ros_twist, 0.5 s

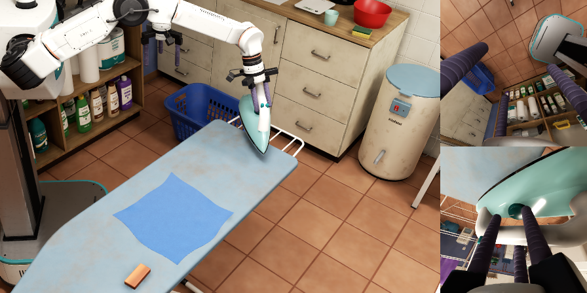R 833 -230 1029, 25 -26 -93, -37 86 -34, 44. L 499 51 1055, 0 -1 -100, -86 -50 1, 116. Camera 437 -1563 1950, 15 76 -63, 99 -13 8

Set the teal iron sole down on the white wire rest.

right_twist: {linear: {x: 0.042, y: 0.053, z: 0.000}, angular: {x: 0.01, y: 0.01, z: 0.67}}
right_gripper: {position: 0.035}
left_twist: {linear: {x: 0.000, y: 0.000, z: 0.000}, angular: {x: 0.00, y: 0.00, z: 0.00}}
left_gripper: {position: 0.116}
